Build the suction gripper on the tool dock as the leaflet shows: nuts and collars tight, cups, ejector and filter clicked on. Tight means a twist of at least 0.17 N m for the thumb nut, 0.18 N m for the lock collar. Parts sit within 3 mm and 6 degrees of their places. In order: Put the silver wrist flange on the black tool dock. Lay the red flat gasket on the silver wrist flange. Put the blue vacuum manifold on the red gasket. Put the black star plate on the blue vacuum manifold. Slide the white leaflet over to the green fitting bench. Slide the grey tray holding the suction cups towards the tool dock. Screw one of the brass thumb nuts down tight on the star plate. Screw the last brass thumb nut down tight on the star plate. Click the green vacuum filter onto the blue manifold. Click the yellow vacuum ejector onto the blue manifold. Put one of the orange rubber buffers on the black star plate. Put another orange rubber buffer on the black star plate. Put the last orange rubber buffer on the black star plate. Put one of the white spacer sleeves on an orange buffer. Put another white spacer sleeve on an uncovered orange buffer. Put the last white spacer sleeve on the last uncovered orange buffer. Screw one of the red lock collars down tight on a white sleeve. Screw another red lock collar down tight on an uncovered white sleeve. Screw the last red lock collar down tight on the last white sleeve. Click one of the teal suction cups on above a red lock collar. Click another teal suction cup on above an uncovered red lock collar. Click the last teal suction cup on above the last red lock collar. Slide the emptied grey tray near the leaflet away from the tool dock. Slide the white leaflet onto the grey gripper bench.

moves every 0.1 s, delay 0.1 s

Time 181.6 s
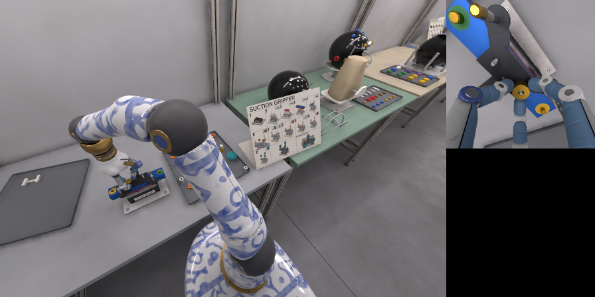C547 R410640337499600501447500416024t500480648i519510647m483509647e481550307 E470547

R500500500500445500500t500497499i500501500m498502500
R500500500500445500500
R500500500500448500500t500503500i497499500m503499500
R500500500500468500500t500505500i495497500m505498500
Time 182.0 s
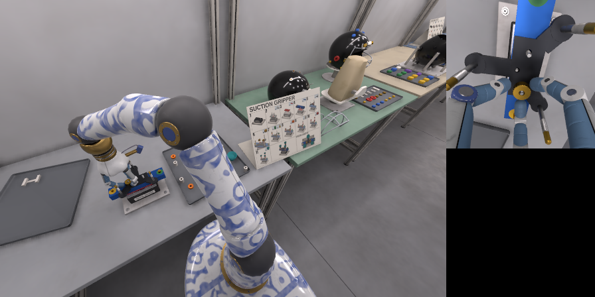C547 R409640337499600500535500406029t500477646i520511647m481511647e483551312 E470547

R500500500500488500500i495497500m505497500
R500500500500499500500t500505500i497499500m505497500
R500500500500507501500t500505500i500500499m502498500
R500501500500526501500t500505500m500500499
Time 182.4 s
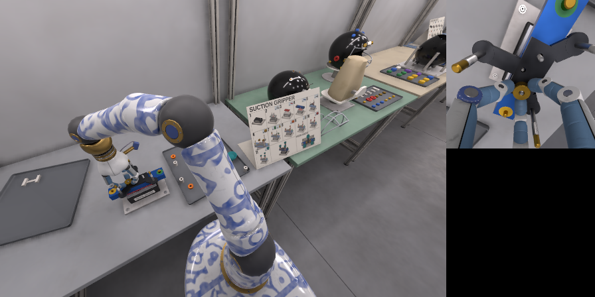C547 R409640337499600500543500410021t500482647i518510648m485509647e483552313 E470547

R500501500500545500500t500502499i494497498m505497498
R500500500500553500500t500505497i488494495m510493495
R501500500500555500500t500509495i483491493m514491493
R500500500500556500500t500511494i483492492m514491492
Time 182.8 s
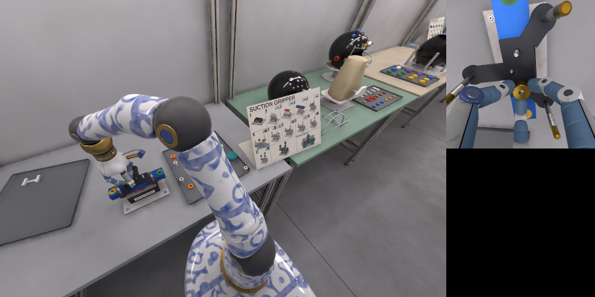C547 R409640337498600501468501405018t500483647i517509647m486508647e482550308 E470547

R500500500499551500500
R500500500500531500500m514493493
R500500500500511500500t500511495i485492493
hold
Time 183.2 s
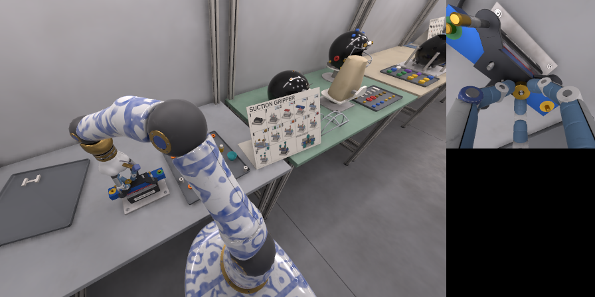C547 R410640337499600501427500431018t500483646i516509647m487507646e480550306 E470547

hold
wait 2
R500500499500501500500t500508497i488494495m510495495
R500500499500502500500t500503499i496498499m503498499
R500500499500500500500t500499500i501500500m499500500
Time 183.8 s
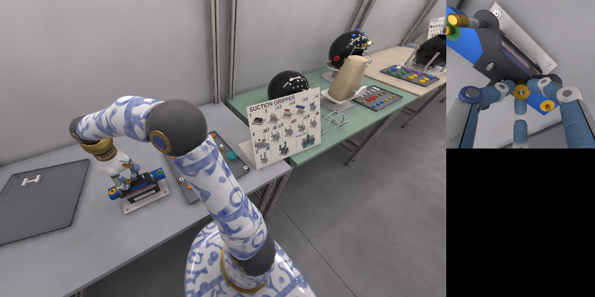C547 R410640337499600501427500432018t500483646i516509647m487507647e480550306 E470547

R500500499500493500500i501501500m499501500
R500500500500474500500t500499500i502501500m499501500
R501500500500455500500t500498500i502502500m499502500
R501500501500447500500t500497499i504502499m497502499
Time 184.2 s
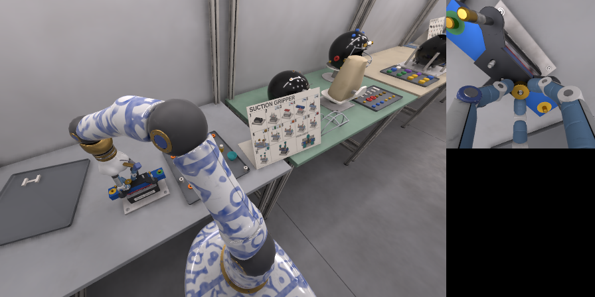C547 R410640337499600501439500421022t500481647i518510647m485508647e481550307 E470547

R500500500500446500500m497503499
R500500500500446500500t500499500i501501500
R500500501500448501500t500503500i497499500m503499500
R500500500500467501500t500504500
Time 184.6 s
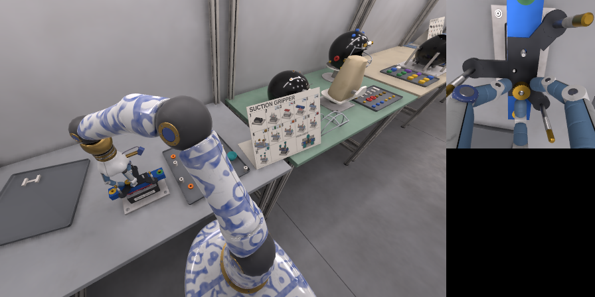C547 R409640337499600500516500401028t500478646i521511646m482510646e483551311 E470547

R500500500500488500500t500505500i495498500
R500500500501499500500t500504500i496498500m504498500
R500500500500507500500t500504500i499500500m499500500
R500500500500526500500t500501500i498499499m502499499
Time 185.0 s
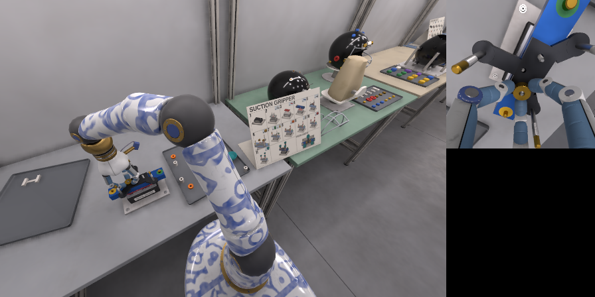C547 R409640337498600500544500410021t500483647i518510647m484509647e483552313 E470547

R500500500500545500500t500504498i493496497m507496497
R501500499500553500500t500508496i487494494m513492494
R501500500500555500500t500511494i485493492m514491492
R500500500500555500500i486495493
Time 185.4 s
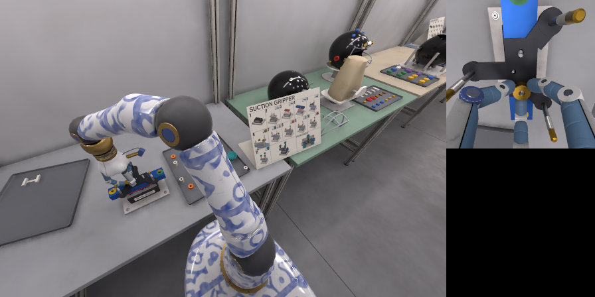C547 R409640337498600500489500401019t500483646i517508646m486509646e482551310 E470547

R500500500500552500500t500508497i489496496m510494495
R500499500500533500500t500502499i496499499m503498499
R499499500500514500500t500499500i500501500m499500500
R499500500500501500500t500499500i501501500m499501500
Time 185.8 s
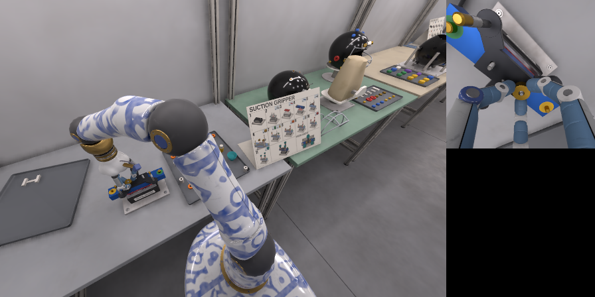C547 R410640337499600501428500431019t500483646i517508646m486509646e481550306 E470547

R499500499500492500500t500498500i501502500m498501500
R500500499500474500500t500498500i502502500m497501500
R500500500500455500500t500497500i502502500m497502500e502501505
R500500501500446500500t500498499i501501500
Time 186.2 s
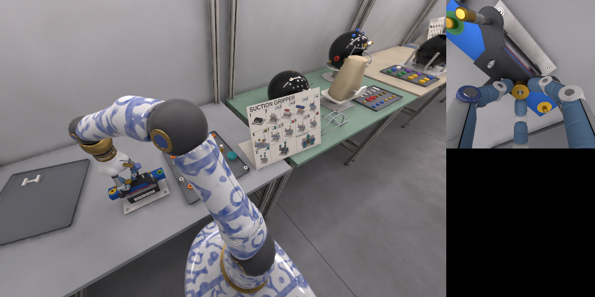C547 R410640337499600501439500421024t500480647i519509647m484510647e481550307 E470547

R500500500500445500500m498501500
R500500500500446500500
R500499500500448500500t500502500i497499500m502498500
R500499501500468500500t500503501i495498500m504497500
